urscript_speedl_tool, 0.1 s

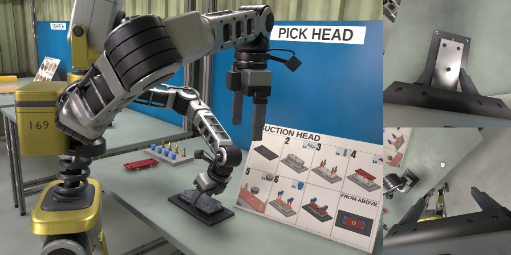R 120 186 685, 0 100 0, 19 0 -98, 110. L 48 522 1011, -34 85 40, 76 0 65, 56. Base. Camera 563, 1 27 96, 100 -3 0

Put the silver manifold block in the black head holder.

speedl(in_tool([0.000, 0.000, 0.000, 0.00, 0.00, 0.00]), a=5) # right
rq_move(0) # right
speedl(in_tool([0.003, 0.001, -0.009, 0.09, 0.16, -0.02]), a=5) # left
rq_move(149) # left
set_base([0.000, 0.000, 0.00])
